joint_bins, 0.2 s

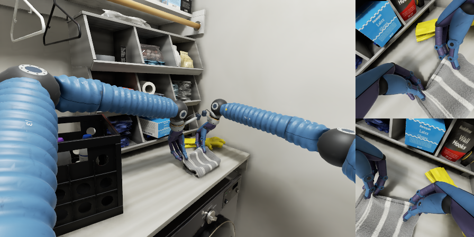R joints 96 12 -90 53 -73 78 -166, 879 47 58, -50 4 -87, 74 53 -41, 6, tips 15 24 145, 23 45 142, 5 45 142, -11 43 137. L joints 117 34 -119 91 99 -66 92, 800 140 53, -23 -38 -89, -76 -50 41, 0, tips 15 -29 144, 24 -45 142, 9 -44 143, -11 -42 138. Torso joints 461. Camera 26 175 432, 97 1 -24, 2 -100 5

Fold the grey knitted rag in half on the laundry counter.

128 128 128 128 128 128 128 0 128 128 128 128 128 128 128 128 128 128 128 128 128 128 129 126 128 127 126 0 126 150 134 132 112 135 129 115 132 128 118 129 128
